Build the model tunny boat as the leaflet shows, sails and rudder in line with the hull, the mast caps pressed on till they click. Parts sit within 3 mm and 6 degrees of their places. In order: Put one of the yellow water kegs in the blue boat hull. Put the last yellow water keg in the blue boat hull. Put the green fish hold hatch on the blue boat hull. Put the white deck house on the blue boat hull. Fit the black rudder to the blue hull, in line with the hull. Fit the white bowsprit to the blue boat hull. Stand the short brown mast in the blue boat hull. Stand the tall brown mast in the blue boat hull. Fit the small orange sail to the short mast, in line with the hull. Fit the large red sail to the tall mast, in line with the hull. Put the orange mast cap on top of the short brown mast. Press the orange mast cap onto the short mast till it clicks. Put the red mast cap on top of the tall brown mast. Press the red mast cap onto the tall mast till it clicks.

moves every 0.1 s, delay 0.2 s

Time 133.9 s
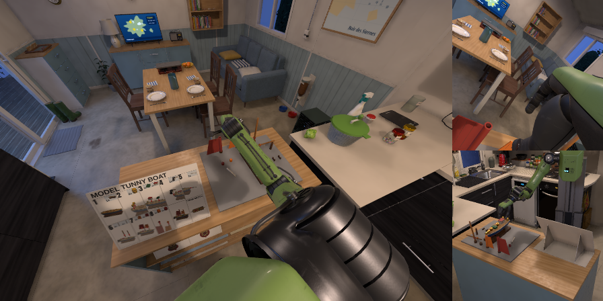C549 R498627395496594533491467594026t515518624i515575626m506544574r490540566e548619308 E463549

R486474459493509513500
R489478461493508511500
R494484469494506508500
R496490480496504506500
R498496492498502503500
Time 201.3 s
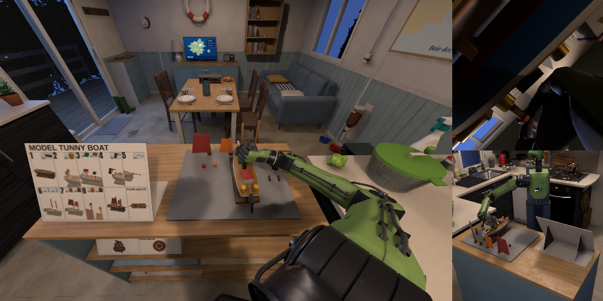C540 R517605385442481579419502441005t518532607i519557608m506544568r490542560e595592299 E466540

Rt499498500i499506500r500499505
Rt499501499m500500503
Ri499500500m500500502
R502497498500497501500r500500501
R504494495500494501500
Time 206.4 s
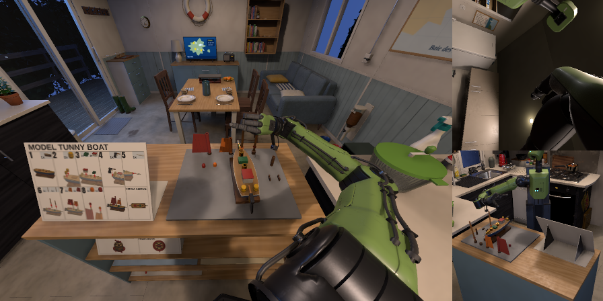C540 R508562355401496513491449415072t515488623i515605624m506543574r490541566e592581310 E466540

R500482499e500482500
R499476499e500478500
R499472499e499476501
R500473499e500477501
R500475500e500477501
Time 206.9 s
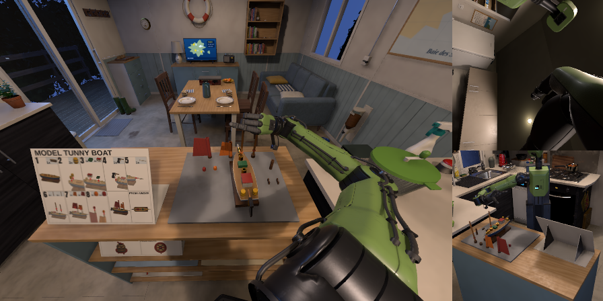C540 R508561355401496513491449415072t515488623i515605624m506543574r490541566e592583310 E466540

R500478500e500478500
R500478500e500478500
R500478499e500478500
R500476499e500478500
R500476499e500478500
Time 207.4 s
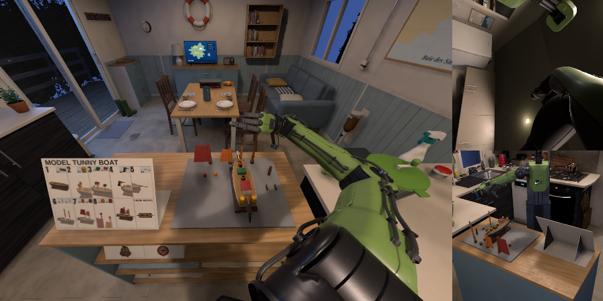C540 R508561355401496513491449414072t515488623i515605624m506543574r490541566e592582310 E466540

R500480500e500479499
R500487500e500483498
Re500491498
hold
R500500500
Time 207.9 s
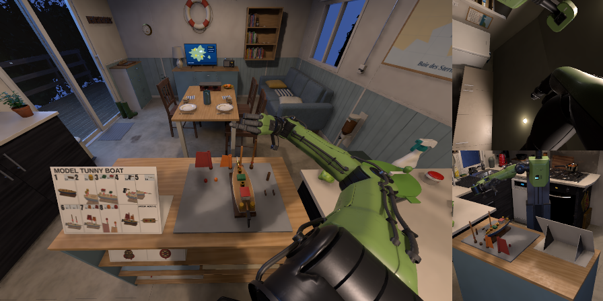C540 R508562355401496513491449415072t515488623i515605624m506543574r490541566e592582310 E466540

hold
hold
B500500501
B500500506
B500500515
B500500526
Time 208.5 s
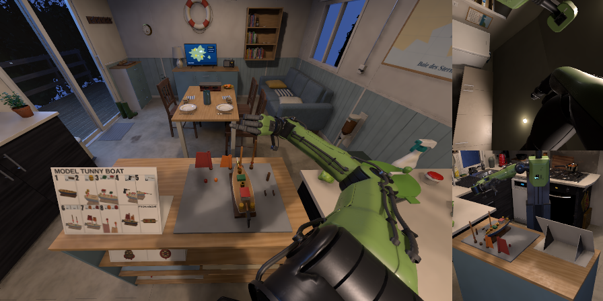C540 R508562355401496513491449415072t515488623i515605624m506543574r490541566e592581310 E466540

R498500500 B500500536
B500500546
B500500555
B500500562
R499500499 B500500568
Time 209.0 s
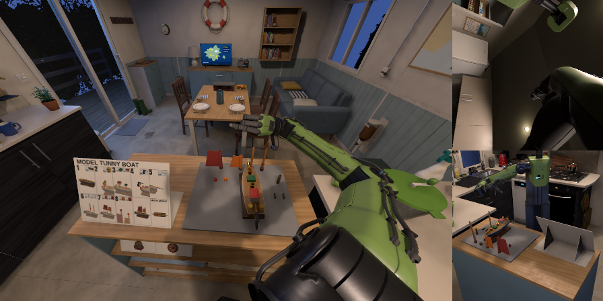C540 R508562355401496513491449415072t515488623i515605624m506543574r490541566e592582310 E466540

B500500574
B500500579
R498499500 B500500583
B500500585
R499499499 B500500585
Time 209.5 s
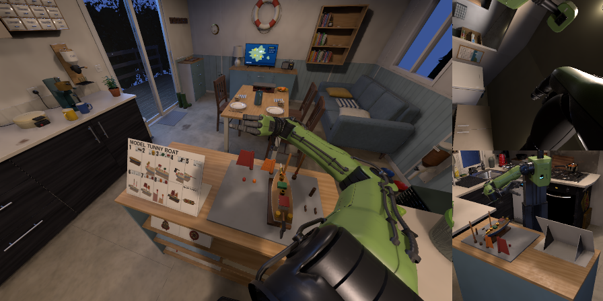C540 R508562355401496513491449415072t515488623i515605624m506543574r490541566e592582310 E466540

B500500584
B500500583
B500500579
R500500500 B500500574
B500500568
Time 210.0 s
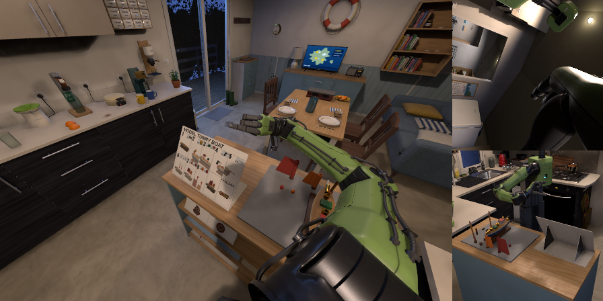C540 R508562355401496513491449415072t515488623i515605624m506543574r490541566e592582310 E466540

B500500561
B500500553
B500500545
B500500535
R501500500 B500500525
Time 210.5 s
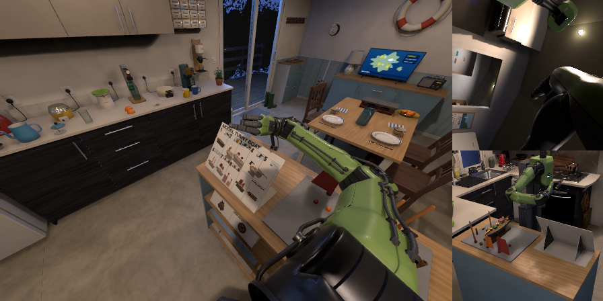C540 R508562355401496513491449415072t515488623i515605624m506543574r490541566e592582310 E466540

B500500515
B502500505
B508500500
B519500499
B531500499
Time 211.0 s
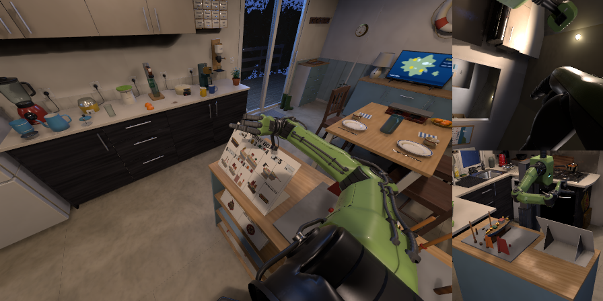C540 R508562355401496513491449415072t515488623i515605624m506543574r490541566e592582310 E466540

B542500499
B551500499
B559500500
R500500501 B565500499
B568500499
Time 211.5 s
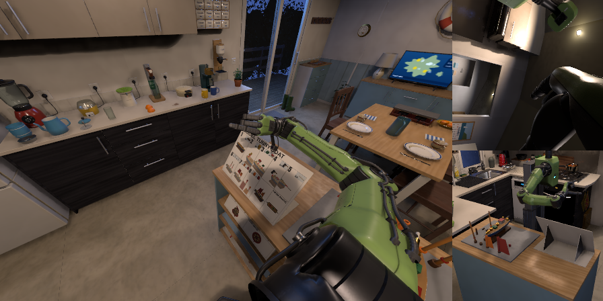C540 R508562355401496513491449415072t515488623i515605624m506543574r490541566e592582310 E466540

B570500499
B569500500
B567500500
B562500500
B555500499
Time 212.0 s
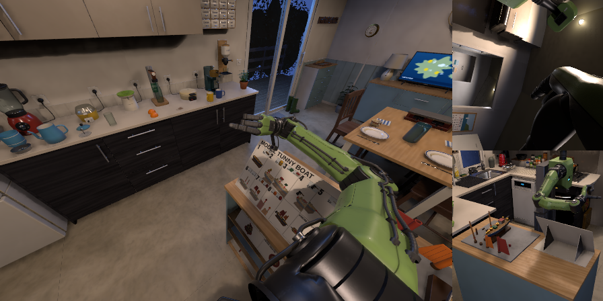C540 R508562355401496513491449415072t515488623i515605624m506543574r490541566e592581310 E466540

B547500499
B537500500
B526500500
B514500500
B505500498
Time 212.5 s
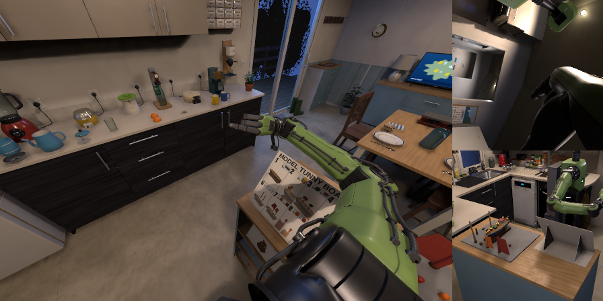C540 R508562355401496513491449415072t515488623i515605624m506543574r490541566e593581309 E466540

B500500494
B499500486
B500500478
B500500471
B500500464
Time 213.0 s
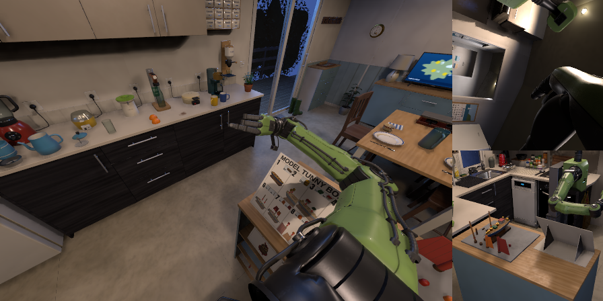C540 R508562355401496513491449414072t515488623i515605624m506543574r490541566e592582310 E466540

B500500457
B500500451
R501500500 B500500445
B500500439
B500500433
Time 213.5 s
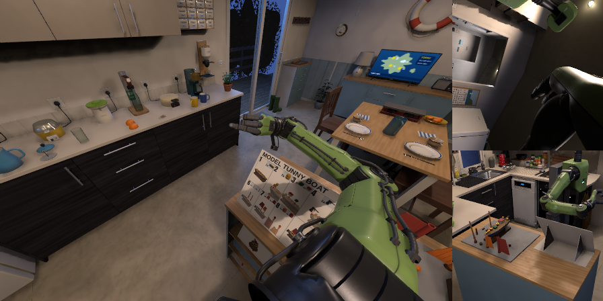C540 R508562355401496513491449415072t515488623i515605624m506543574r490541566e592582310 E466540

B500500428
B500500424
B500500421
B500500418
B500500415
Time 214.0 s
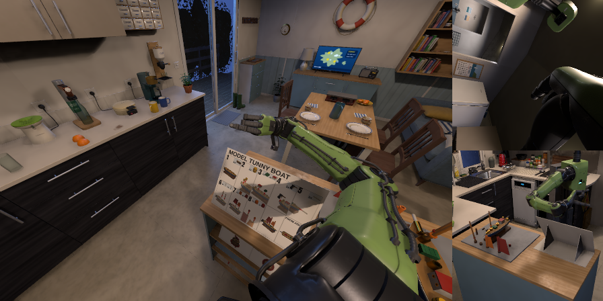C540 R508562356401496513491449415072t515488623i515605624m506543574r490541566e592582310 E466540

B500500414
B500500412
B500500411
B500500411
R500500500 B500500412
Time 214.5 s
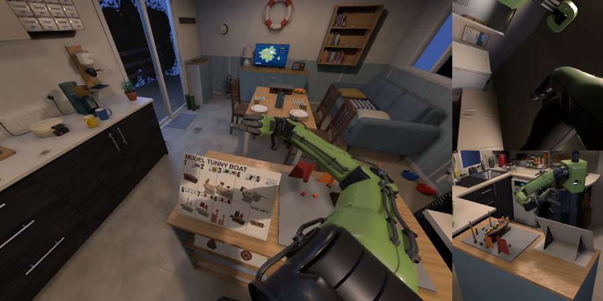C540 R508562356401496513491449415072t515488623i515605624m506543574r490541566e592582310 E466540

B500500413
B500500415
R499499499 B500500418
B500500422
B500500425
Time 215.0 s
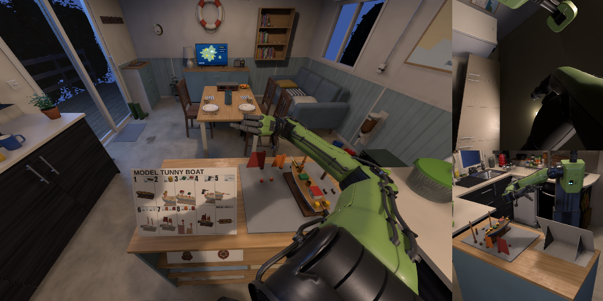C540 R508563356401496513491449415072t515488623i515605624m506543574r490541566e592582310 E466540

B500500430
B500500434
B500500440
B500500446
B500500452
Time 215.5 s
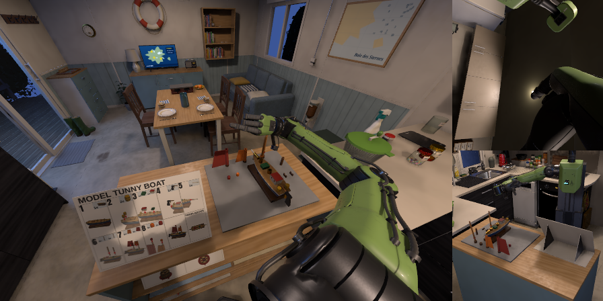C540 R508562356401496513491449415072t515488623i515605624m506543574r490541566e592581310 E466540

B500500458
B500500465
R499500499 B500500473
B500500480
B500500488
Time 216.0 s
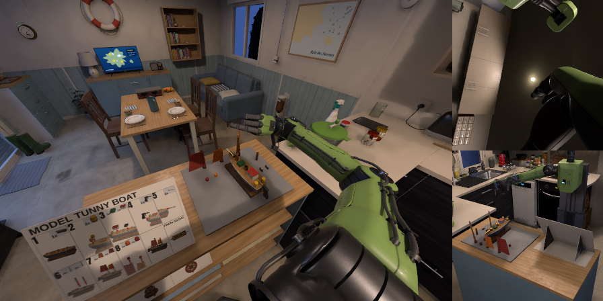C540 R508562356401496513491449415072t515488623i515605624m506543574r490541566e592581310 E466540

R498500500
hold
hold
hold
hold
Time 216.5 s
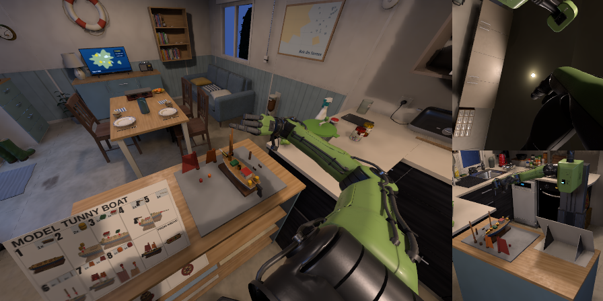C540 R508562355401496513491449415072t515488623i515605624m506543574r490541566e592582310 E466540

R499499507498503500500t500508501i500496501
R497498515496507501500t500516502i500489502
R496497525493510502500t500515501i500486501
R496496533490513503500t500512500i500487500
R497496537488515503500t500510500i500489500
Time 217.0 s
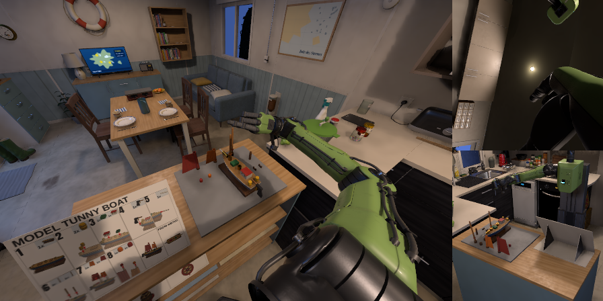C540 R507562360402495520486446417057t515499625i515597625m506543574r490541566e592582310 E466540

R498496538488515504500t500513500i500488500
R500496538488515504500t500506500i500492500
R501497538488514505500t500504500m500500499r500500499
R503497537487514505500t500500499i500497500m500500501r500499500
R504499538487514505500t500502500i500496500
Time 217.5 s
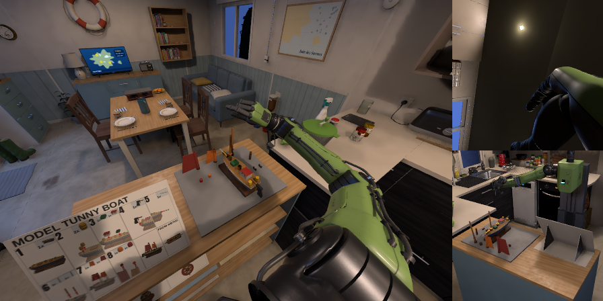C540 R507560379410496544471429436032t515515625i515579625m506543574r490541566e588587311 E466540

R505499537487513506500t500503500m500500501r500500501
R506500536486513506500t500503500i500496500m500500499r500501500
R508500535486512506500i500499500m500500499
R510502534486512506500t500503500i500496500
R511504534487512507500t500501500i500501500r500499500
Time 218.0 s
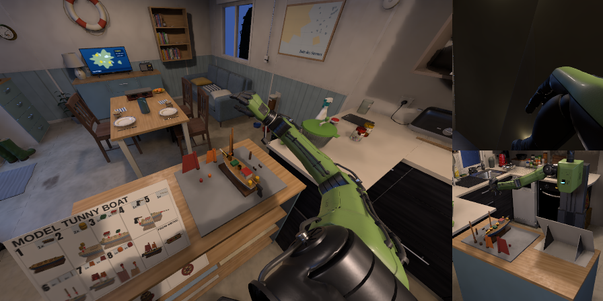C540 R511560398423501564468413463027t515518624i515575625m506543574r490541566e583592313 E466540

R511506533487512507500
R510507531486511508500t500499500
R510508529486511508500
R510509528486511508500
R510511526486510508500
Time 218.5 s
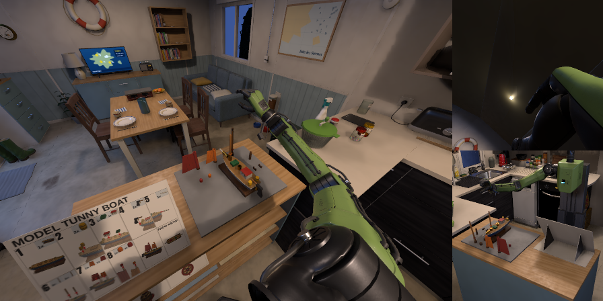C540 R517563415437510577475404492026t515519624i515575625m506543574r490540566e578595315 E466540

R509513525485510508500
R508514524485510508500
R508515523486510509500
R508516522486510509500
R507516521486509509500
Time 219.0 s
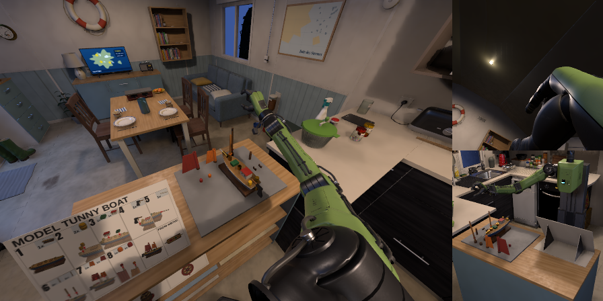C540 R522570428449522583491403520026t515518624i515575625m506543574r490540566e572598318 E466540

R507517520486509509500
R506518518486509509500
R505520516485509509500
R505521514485509509500
R504522513485509509500
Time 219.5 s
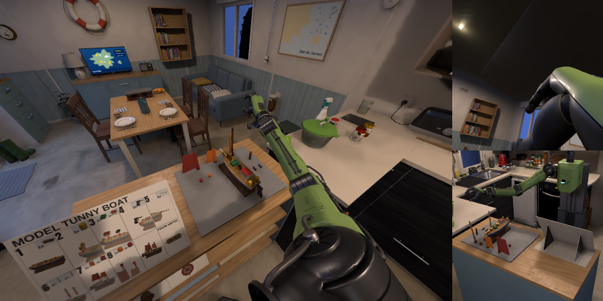C540 R526579438457535583512411544026t515518624i515575625m506543574r490540566e564600320 E466540

R503522512486509509500
R502522510485508509500
R501522508485508509500
R500522506485508509500
R498522503485508509500
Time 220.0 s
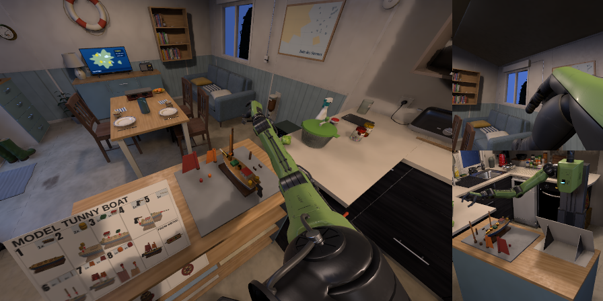C540 R528592444462550578533429562026t515518624i515575625m506543574r490540566e557601323 E466540

R496523501485508508500
R495524499485508508500
R494523497485508508500
R494523496485508508500
R494524495485508508500
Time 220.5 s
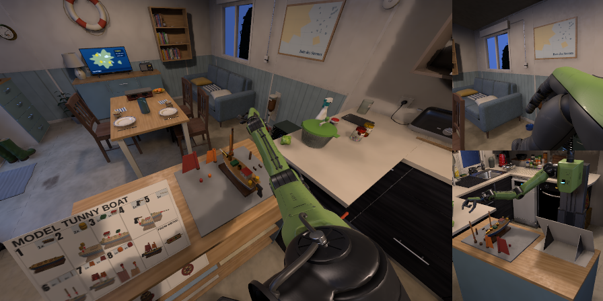C540 R526604444463564568552454572026t515518624i515575625m506543574r490540566e549601325 E466540

R492523493484509508500
R490522491484508508500
R487520490484508507500
R487519489485507506500
R489513490488506505500
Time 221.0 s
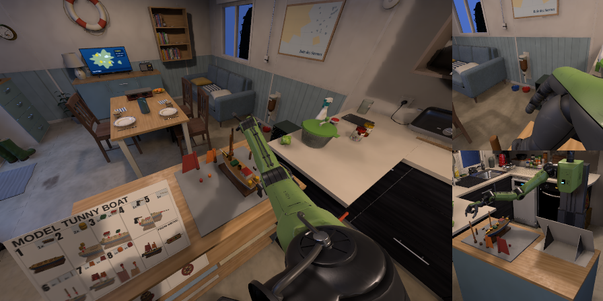C540 R522616440462575554568483571026t515518624i515575625m506543574r490540566e542600327 E466540

R493510492492504503500
R496504495
hold
hold
hold
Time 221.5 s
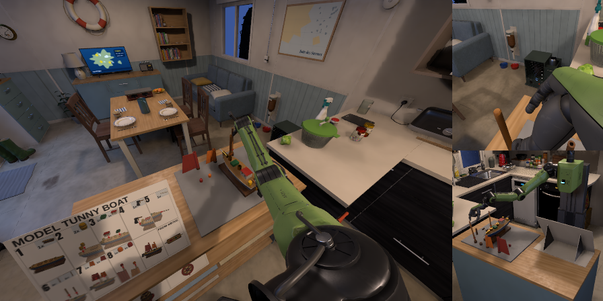C540 R517622436461580545574498568026t515518624i515575625m506543574r490540566e537599328 E466540

hold
hold
R501500501
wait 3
R498504504499499500500
R495508509499498500500
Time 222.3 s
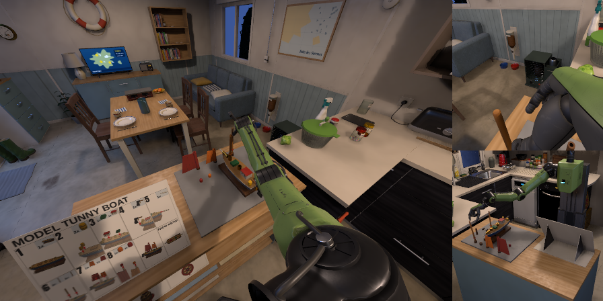C540 R518622437461580545574498568026t515518624i515575625m506543574r490540566e537599329 E466540

R493510512499497501500
R493511512500497500500
R493511510500497500500
R493510508500497500500
R493508506500497500500
